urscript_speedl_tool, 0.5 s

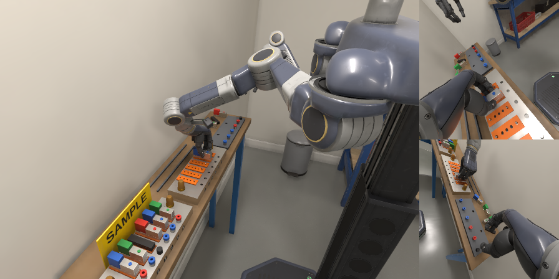R 191 402 1091, 0 100 0, -95 0 -33, 34, tips 15 22 125, 24 71 126, 6 71 125, -10 40 66, -22 39 59. L -10 532 776, 13 99 -6, -48 1 -88, 13, tips 15 -30 124, 23 -59 125, 5 -57 125, -10 -42 56, -22 -41 51. Base. Camera 581, 1 52 85, 100 -2 0

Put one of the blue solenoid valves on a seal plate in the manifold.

speedl(in_tool([0.000, 0.000, 0.000, 0.00, 0.00, 0.00]), a=5) # right
rq_move(165) # right
set_thumb([0.000, 0.000, 0.000]) # right
set_index([0.000, 0.000, 0.000]) # right
set_middle([0.000, 0.000, 0.000]) # right
set_ring([0.000, 0.000, 0.000]) # right
set_little([0.000, 0.000, 0.000]) # right
speedl(in_tool([-0.002, 0.000, 0.014, 0.00, 0.00, 0.00]), a=5) # left
rq_move(255) # left
set_thumb([0.000, 0.000, 0.000]) # left
set_index([0.000, 0.000, 0.000]) # left
set_middle([0.000, 0.000, 0.000]) # left
set_ring([0.000, 0.000, 0.000]) # left
set_little([0.000, 0.000, 0.000]) # left
set_base([0.000, 0.000, 0.000])
